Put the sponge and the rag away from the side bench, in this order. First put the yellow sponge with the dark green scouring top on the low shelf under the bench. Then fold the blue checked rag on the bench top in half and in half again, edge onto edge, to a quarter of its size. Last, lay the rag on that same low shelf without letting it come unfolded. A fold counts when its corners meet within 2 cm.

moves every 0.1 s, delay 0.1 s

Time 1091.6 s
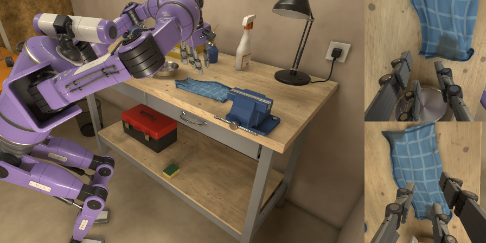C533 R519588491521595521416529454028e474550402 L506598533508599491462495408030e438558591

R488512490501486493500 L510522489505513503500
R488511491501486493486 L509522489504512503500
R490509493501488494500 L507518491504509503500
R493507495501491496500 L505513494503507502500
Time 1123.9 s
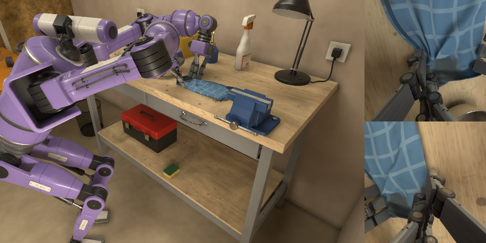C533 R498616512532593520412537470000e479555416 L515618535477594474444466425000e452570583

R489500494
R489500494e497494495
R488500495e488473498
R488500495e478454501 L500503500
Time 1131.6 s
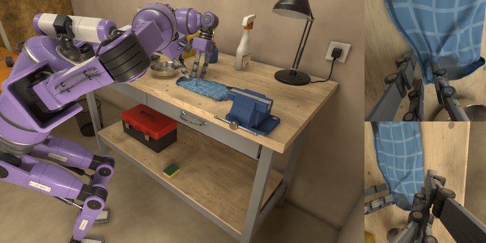C533 R501595491528591531422540453000e467546390 L517615537476594475444465425020e453569582

L501483501501499499500
L502479500501499499518
L501479498502498499500
L500482496503497498536
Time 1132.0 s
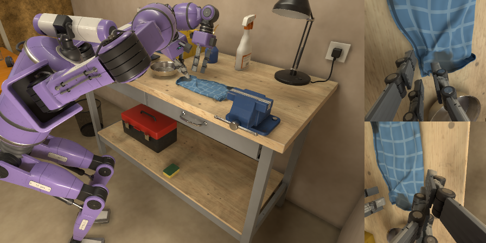C533 R501595491528591531422540453000e467546390 L518607537478594475444467424021e454567581

L498484494505496498500e496487498
L498485493505496497536
L498485492505496497500
L497485492505495497527
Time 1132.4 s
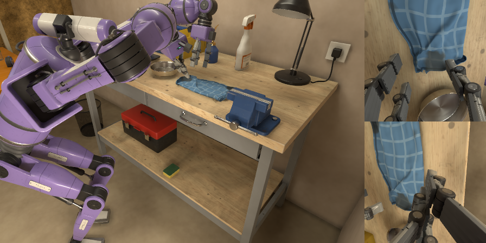C533 R501595491528591531422540453000e467546390 L517600535483597481448475419073e453562580

L497485491506495497500
L498486492506495497520
L498489493504496497500
L499492496503497498500
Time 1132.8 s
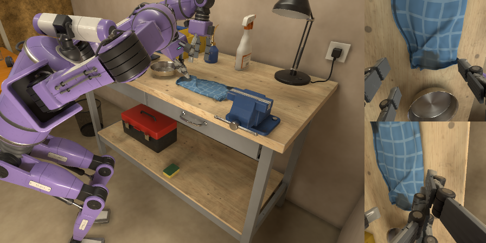C533 R501595491528591531422540453000e467546390 L516594531489599488453484413102e452558578

L499495498
hold
L500500500
hold
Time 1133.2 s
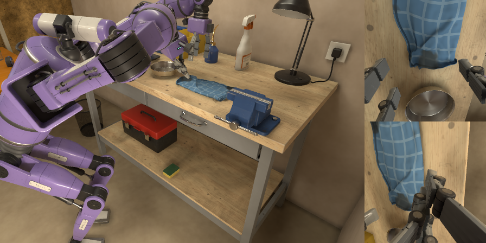C533 R501595491528591531422540453000e467546390 L516592530490599490455487412102e452556577

hold
hold
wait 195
R502500501501496499500 L499501502500496499493
R505500502501492498500 L497502504500491499480
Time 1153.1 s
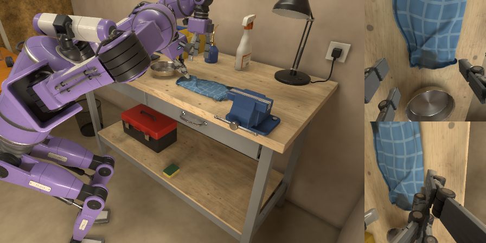C533 R501595491528591531422541452000e467546390 L516592530490599490456487411102e452556577

R507500502501488497500 L495503506501486498500
R509500503501485497500 L495503506501484497468
R509501503501484497500 L494503507501483497500
R509500503501484496500 L494503508501482498461e485498512
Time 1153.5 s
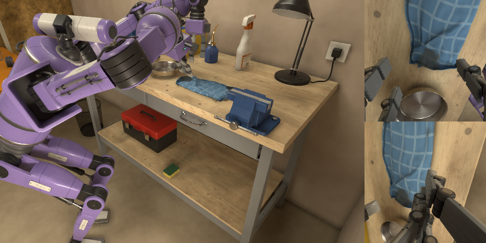C533 R504595493525589538435544439000e468549388 L513593533496599490475489404089e448557582

R509501505501484496500 L495504508500482498500e486498511
R508503508501484496500 L494503508500483497483e487500511
R507505511502485496500 L494503508501483497500e487499510
R505507513502485497500 L494504508501483498480
